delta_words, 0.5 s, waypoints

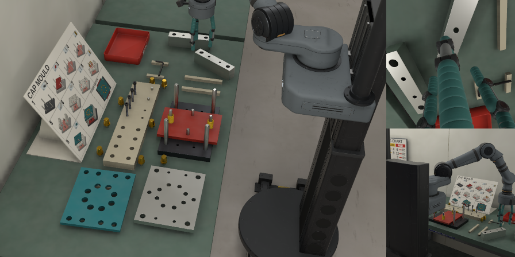R 74 1208 1739, 1 100 0, 34 0 -94, 68. Base. Camera 1304, 3 70 72, 100 -4 0

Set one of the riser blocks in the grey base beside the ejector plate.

R right 40 near 24 cw 1 tipleft 1
